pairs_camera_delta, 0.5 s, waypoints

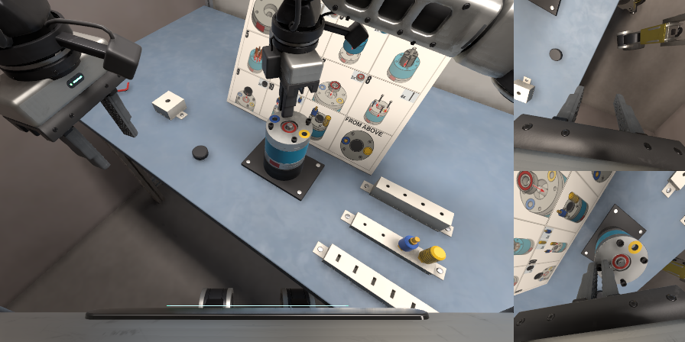R 55 -119 428, 0 53 85, 22 82 -52, 9. L -199 -38 317, 0 54 84, -36 78 -50, 50. Base. Head 0 57. Camera 441, 0 -54 -84

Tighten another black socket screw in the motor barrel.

R: rotation rx=+0.0 ry=+2.4 rz=+3.7 grip=+15 | L: position x=+0 y=+0 z=+0 | base forward=+0 left=+0 turn_left=+0.0 | head pan=+0.0 tilt=-0.1
